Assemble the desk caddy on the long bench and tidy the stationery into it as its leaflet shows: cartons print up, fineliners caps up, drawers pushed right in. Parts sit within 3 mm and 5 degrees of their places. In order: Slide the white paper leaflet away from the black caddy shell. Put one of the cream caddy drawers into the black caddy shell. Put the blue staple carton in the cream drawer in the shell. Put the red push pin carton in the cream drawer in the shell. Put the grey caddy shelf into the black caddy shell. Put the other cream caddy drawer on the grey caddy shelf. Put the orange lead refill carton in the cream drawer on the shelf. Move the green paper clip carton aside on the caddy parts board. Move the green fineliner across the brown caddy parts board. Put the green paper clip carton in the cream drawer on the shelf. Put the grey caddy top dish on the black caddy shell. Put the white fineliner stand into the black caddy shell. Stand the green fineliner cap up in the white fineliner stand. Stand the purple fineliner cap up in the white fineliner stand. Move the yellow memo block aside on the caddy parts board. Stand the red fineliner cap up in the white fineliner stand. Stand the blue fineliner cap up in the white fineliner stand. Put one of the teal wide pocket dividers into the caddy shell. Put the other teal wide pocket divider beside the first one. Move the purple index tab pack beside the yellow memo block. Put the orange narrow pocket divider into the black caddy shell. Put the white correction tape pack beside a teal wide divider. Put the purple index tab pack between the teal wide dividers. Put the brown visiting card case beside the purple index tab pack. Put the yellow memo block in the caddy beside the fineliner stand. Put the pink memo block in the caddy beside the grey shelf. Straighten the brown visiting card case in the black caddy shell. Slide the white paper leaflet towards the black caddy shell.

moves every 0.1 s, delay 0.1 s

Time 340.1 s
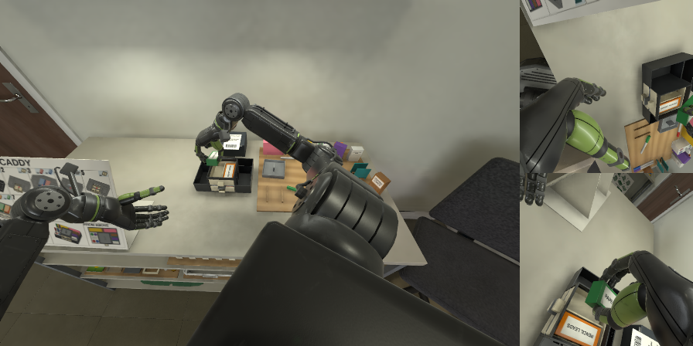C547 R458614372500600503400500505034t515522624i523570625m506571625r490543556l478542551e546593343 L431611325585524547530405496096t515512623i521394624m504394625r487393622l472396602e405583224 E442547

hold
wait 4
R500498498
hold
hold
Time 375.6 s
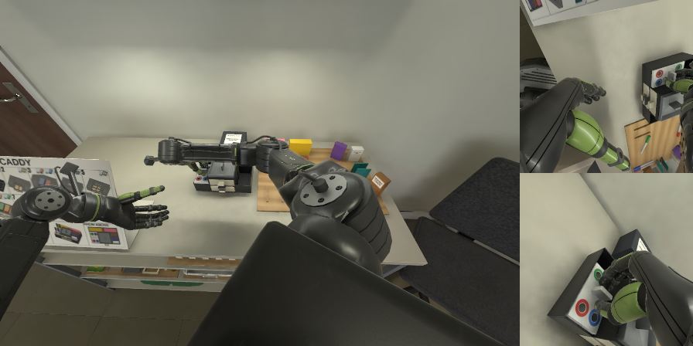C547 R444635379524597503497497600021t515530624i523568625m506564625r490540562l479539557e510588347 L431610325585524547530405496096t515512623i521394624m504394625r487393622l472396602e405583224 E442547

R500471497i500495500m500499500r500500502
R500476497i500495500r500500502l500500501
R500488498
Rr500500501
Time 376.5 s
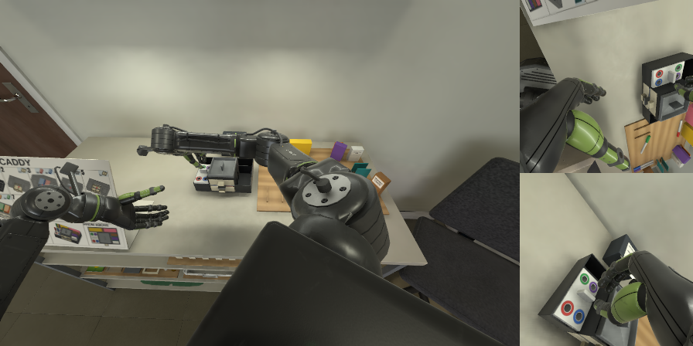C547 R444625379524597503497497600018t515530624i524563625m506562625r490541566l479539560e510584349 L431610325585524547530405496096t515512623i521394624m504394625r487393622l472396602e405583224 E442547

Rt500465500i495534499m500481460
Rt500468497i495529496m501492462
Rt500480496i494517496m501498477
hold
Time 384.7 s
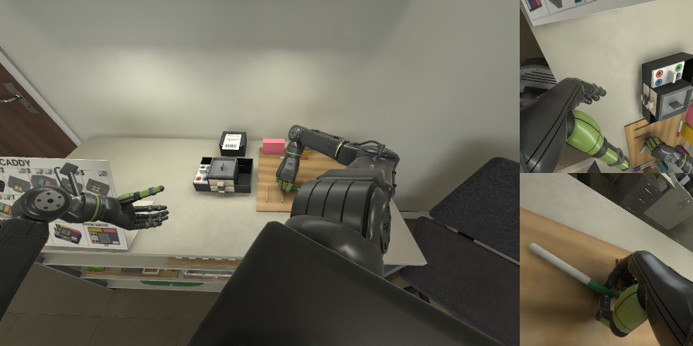C547 R532651369500600500460500408002t518534606i519558608m506543572r490541564l479539558e574583332 L430610325585524547530405496096t515512623i521394624m504394625r487393622l472396602e405583224 E442547

R501487498t500505498i501494497m500500497r500500497
R500495498i501493496m500500497r500500497l501501498
Rt500505498m500500497r500500497l501501498
Rm500500497l500501498
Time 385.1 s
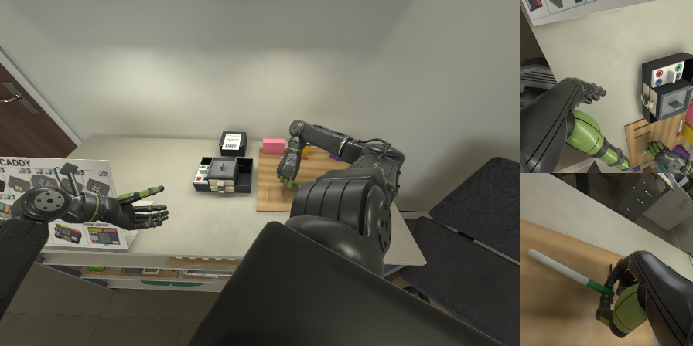C547 R532646369500600500460500408001t518534605i519557608m506544568r490540560l479539555e576581332 L430610325585524547530405495096t515512623i521394624m504394625r487393622l472396602e405583224 E442547

R499496498501500501500m500500497r500501497l500500498
R490484496502502505500
R478472494502504509500m500501498l500501498
R467466494504506513500e505505492
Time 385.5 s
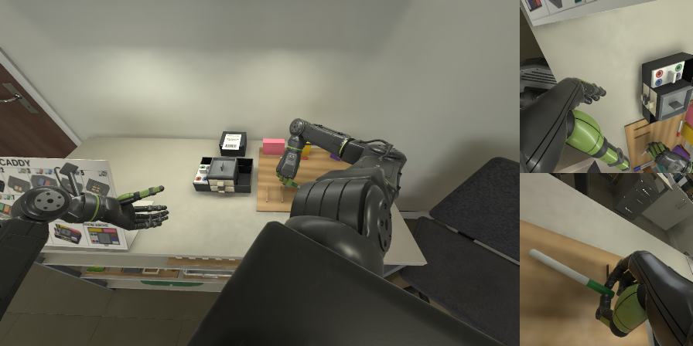C547 R530644368497600501459500409001t518535605i518557608m506544565r490541557l479540553e577582330 L430610325585524547530405496096t515512623i521394624m504394625r487393622l472396602e405583224 E442547

R459465494506508516500t500504499m500501498r499501499e503510491
R454467492507510518500e502516488
R451469491508512518500e500519487
R449469492508514517500e497518490
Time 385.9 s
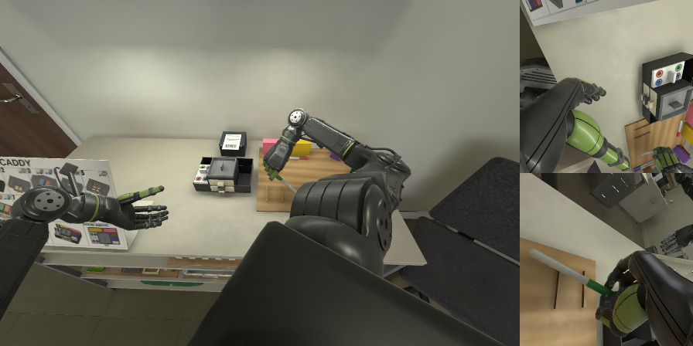C547 R509627366472595514447497415002t518535606i518557608m506545563r490542556l478541551e578588325 L430610325585524547530405496096t515512623i521394624m504394625r487393622l472396602e405583224 E442547

R448470494509515516500
R447476497510517513500
R446482499511519510500
R445485503511520507500
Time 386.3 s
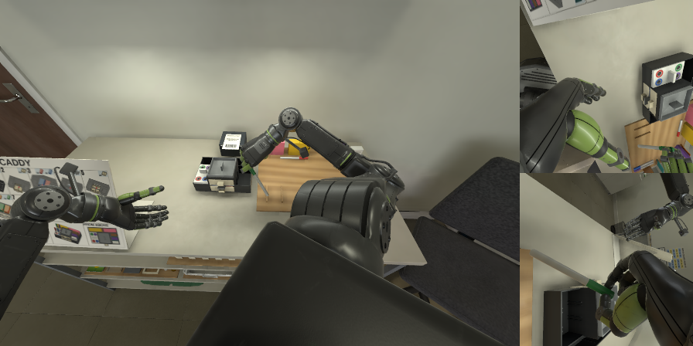C547 R488617365460586532431495428002t518535606i518557608m506545562r490542556l478541551e576593324 L430610325585524547530405495096t515512623i521394624m504394625r487393622l472396602e405583225 E442547

R446484507512519505500
R450483508513518503500
R455482508514517501500e470490529
R460480509515517501500e460501524
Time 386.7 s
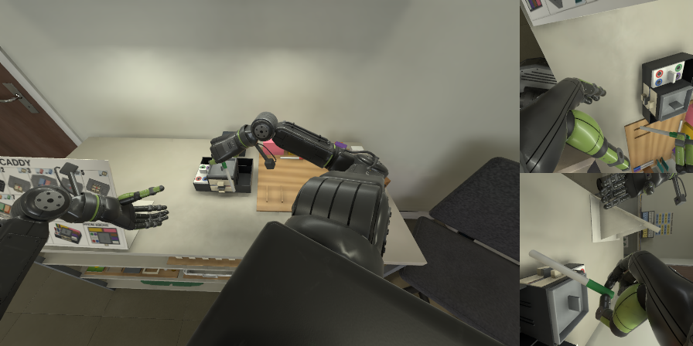C547 R463609370470574560412502453002t518535606i518557608m506545562r490542556l478541551e565589336 L430610326585524547530405496096t515512623i521394624m504394625r487393622l472396602e405582224 E442547

R463478510515518501500e451514517
R468478512516518501500
R473479515517518501500
R480481516517517501500
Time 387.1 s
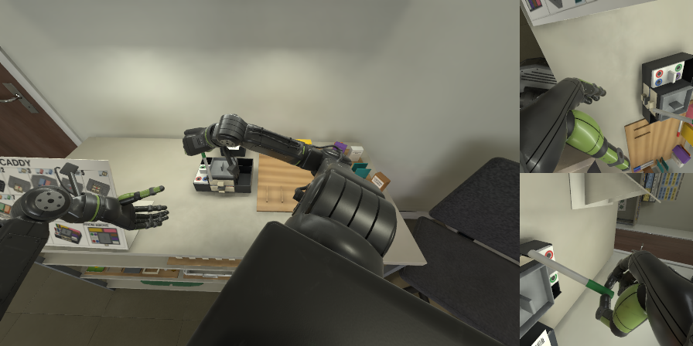C547 R449601375485560578403508475002t518535606i518557608m506545562r490542556l478541551e549594341 L430611325585524547530405496096t515512623i521394624m504394625r487393622l472396602e405583224 E442547

R484482516517517501500
R487483517517517501500
R488484518517517501500t499504499i501492495r500501499l500501500
R490490518517517502500
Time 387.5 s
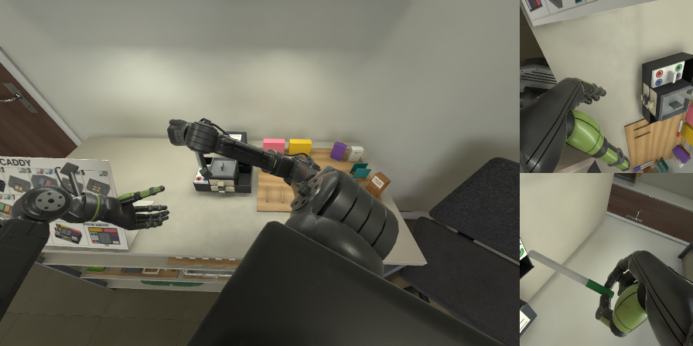C547 R442592383507539592400509503002t518535606i518557608m506545562r490542556l478541551e530601341 L431611325585524547530405496096t515512623i521394624m504394625r487393622l472396602e405583224 E442547

R493500516516516502500
R498517511512512502500
R502533506508507502500
R503537502504503501500
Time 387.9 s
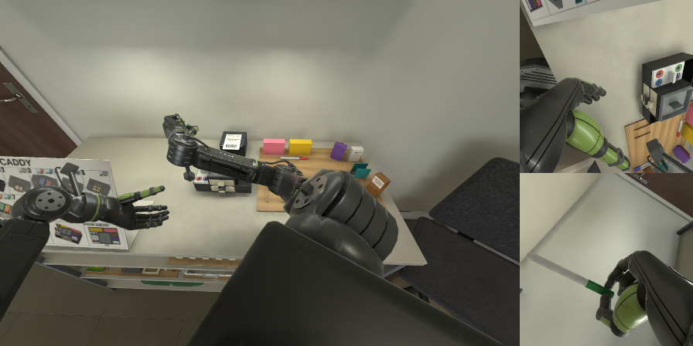C547 R440593391527520594404503527002t517534606i518557608m506545562r490543556l478542551e521605337 L431611325585524547530405496096t515512623i521394624m504394625r487393622l472396602e406583224 E442547

R502532499
R500520498501500500500
R500507498
hold
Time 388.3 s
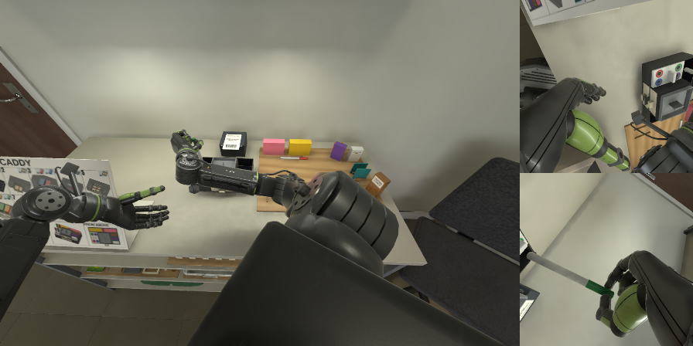C547 R440606391530516594405500530002t517534606i518557608m506545562r490543556l478542551e523610332 L431611325585524547530405496096t515512623i521394624m504394625r487393622l472396602e405583224 E442547

hold
R501501497498500501500
R502504496497500502500
R501503496
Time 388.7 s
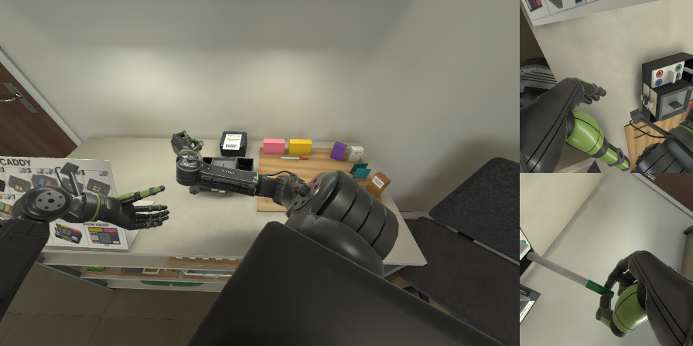C547 R441607391530518594405500530002t517534606i518557608m506545562r490543556l478542551e523610332 L431611326585524547530405496096t515512623i521394624m504394625r487393622l472396602e405583224 E442547

hold
R500498499500501500500
R501498499
R501498499500500500500
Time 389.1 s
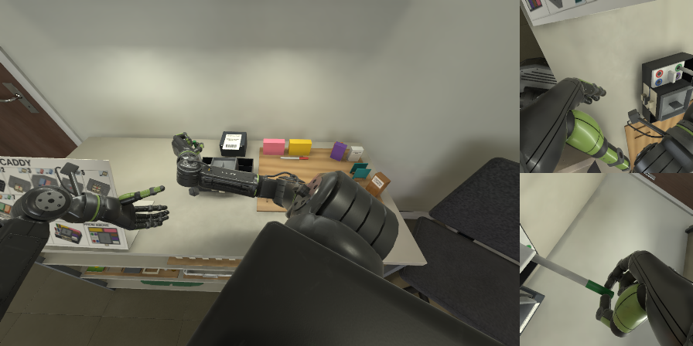C547 R441609390530520593405500531002t517534606i518557608m506545562r490543556l478542551e523611332 L431611326585524547530405496096t515512623i521394624m504394625r487393622l472396602e405583225 E442547

hold
hold
R500498497
R500498497499499500500
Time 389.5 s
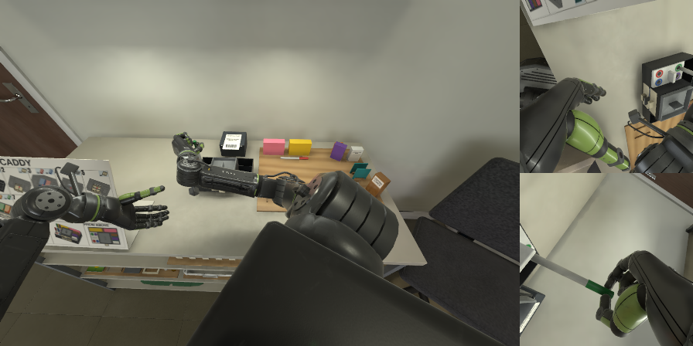C547 R441608390530520593405500531002t517534606i518557608m506545562r490543556l478542551e523611332 L431611326585524547530405496096t515512623i521394624m504394625r487393622l472396602e405583225 E442547

hold
R501498498
hold
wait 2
R500500499
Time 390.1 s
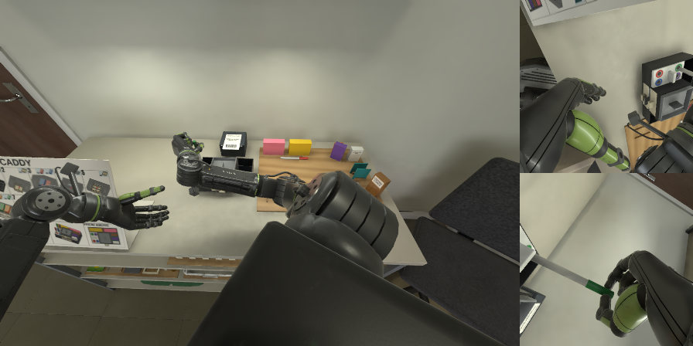C547 R441608390529521593405500530002t517534606i518557608m506545562r490543556l478542551e524611332 L431611326585524547530405496096t515512623i521394624m504394625r487393622l472396602e405583225 E442547

R500501499
R500501498
hold
R500500498
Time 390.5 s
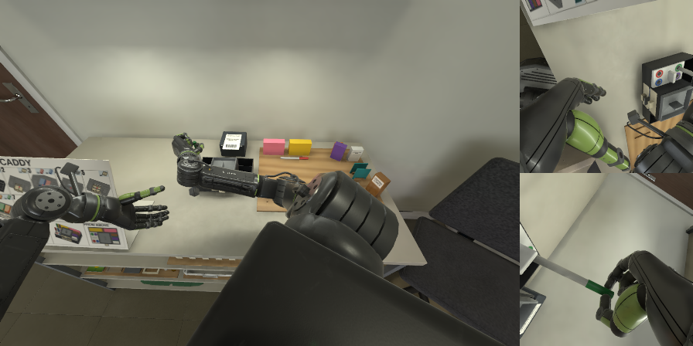C547 R441609390529521593405500530002t517534606i518557608m506545562r490543556l478542551e524611332 L431611326585524547530405496096t515512623i521394624m504394625r487393622l472396602e405583225 E442547

R500502498
R500503498
R500503498
R501503498
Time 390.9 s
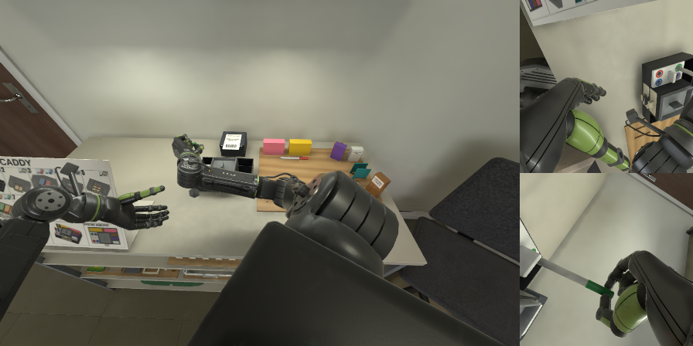C547 R441610390529521593405500530002t517534606i518557608m506545562r490543556l478542551e524611331 L431611326585524547530405496096t515512623i521394624m504394625r487393622l472396602e405583225 E442547

R501502499
hold
hold
hold
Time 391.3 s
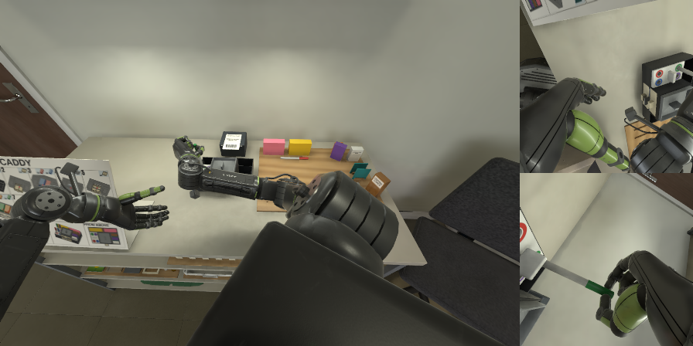C547 R441612390529521593405500530002t517534606i518557608m506545562r490543556l478542551e524612331 L431611326585524547530405496096t515512623i521394624m504394625r487393622l472396602e405583225 E442547

R501504500500501501500
R502509500499501502500
R502511500
R501511499
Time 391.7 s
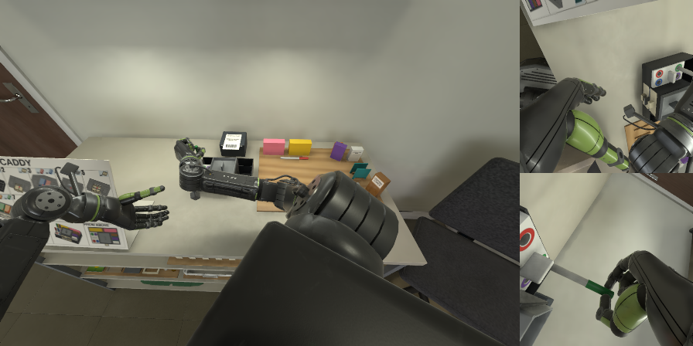C547 R441615390530522593405499531002t517534606i518557608m506545562r490543556l478542551e524612330 L431611326585524547530405496096t515512623i521394624m504394625r487393622l472396602e405583225 E442547

R500512498
R500511498
R501505498
R501501498
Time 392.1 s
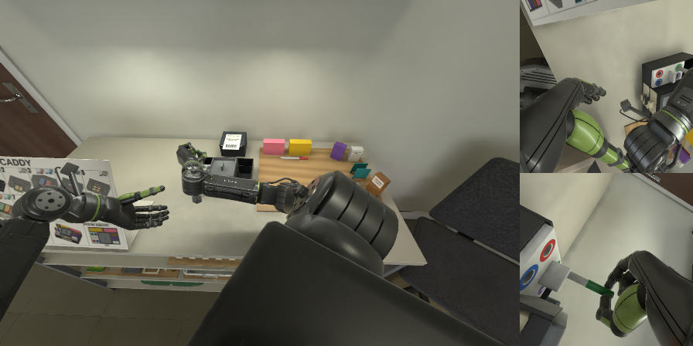C547 R441620390530522593405499531002t517534606i518557608m506545562r490543556l478542551e525614328 L431611326585524547530405496096t515512623i521394624m504394625r487393622l472396602e405583225 E442547

hold
hold
R500498499t500502500i501496497
Rt499500500i500499500
Rt500498500i500502500
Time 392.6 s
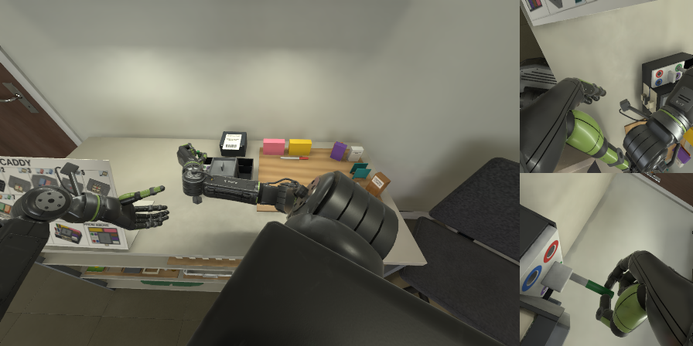C547 R441620390530522593405499531002t517534606i518557608m506545562r490543556l478542551e525614328 L431611326585524547530405496096t515512623i521394624m504394625r487393622l472396602e405583225 E442547

Rt500495501i499504500
Rt500495500i499505499
Rt500497500i499505500m500500502r500499501l500499501
Rt501500500m500499506r500499502l500500503
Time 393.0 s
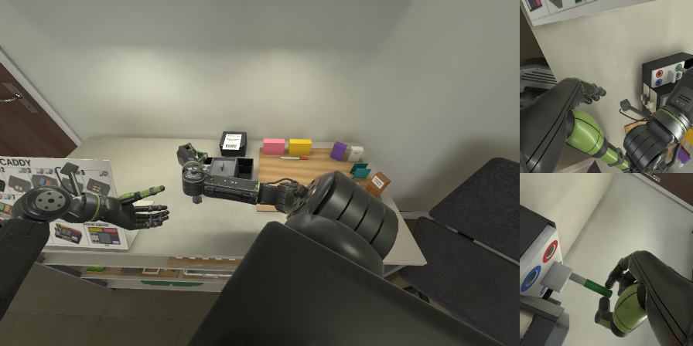C547 R441620390530522593405499531008t517530607i518561608m506545562r490543556l478542551e525614328 L431611326585524547530405496096t515512623i521394624m504394625r487393622l472396602e405583225 E442547

Ri500501500m500498507r500498506l500499504
Rt500501500m500499507r500499504l501498506
Rm500500506l501498503
Rr500498503l501500502
